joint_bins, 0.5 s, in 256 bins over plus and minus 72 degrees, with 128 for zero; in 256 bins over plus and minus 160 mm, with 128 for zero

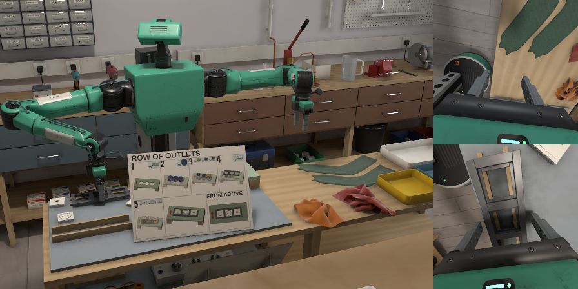R joints 71 85 -87 134 77 -80 -36, 375 -384 43, 0 -1 -100, 100 -8 0, 98. L joints 85 88 -72 115 -84 101 -67, 436 500 212, 1 -1 -100, 100 -8 1, 64. Torso joints 599. Base. Camera 2071 -631 942, -84 37 -39, 41 91 0

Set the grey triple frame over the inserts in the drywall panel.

126 128 127 127 126 130 129 227 128 128 128 128 128 128 128 148 128 128 128 128
